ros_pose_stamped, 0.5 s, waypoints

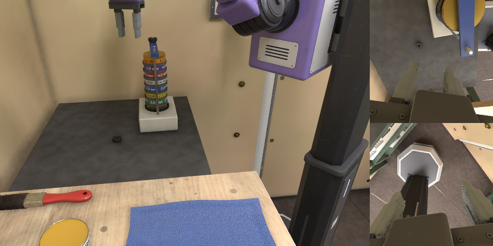R 291 -78 1126, 0 0 -100, 34 -94 0, 94. L 473 314 1138, 0 0 -100, -85 -53 0, 42. Base. Camera -311 844 1339, 62 -61 -49, -70 -71 -1
right_pose: {position: {x: 0.2907, y: -0.0784, z: 1.1261}, orientation: {x: -0.985, y: -0.172, z: 0.001, w: 0.000}}
right_gripper: {position: 0.0940}
left_pose: {position: {x: 0.4733, y: 0.3145, z: 1.1383}, orientation: {x: -0.875, y: 0.483, z: 0.000, w: 0.001}}
left_gripper: {position: 0.0420}
base: {forward: 0.0000, left: 0.0000, turn_left: 0.000}

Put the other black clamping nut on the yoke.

right_pose: {position: {x: 0.2904, y: -0.0800, z: 1.1260}, orientation: {x: -0.985, y: -0.172, z: 0.001, w: 0.001}}
left_pose: {position: {x: 0.4741, y: 0.3118, z: 1.1381}, orientation: {x: -0.875, y: 0.483, z: 0.001, w: 0.002}}
base: {forward: -0.0002, left: 0.0000, turn_left: 0.074}
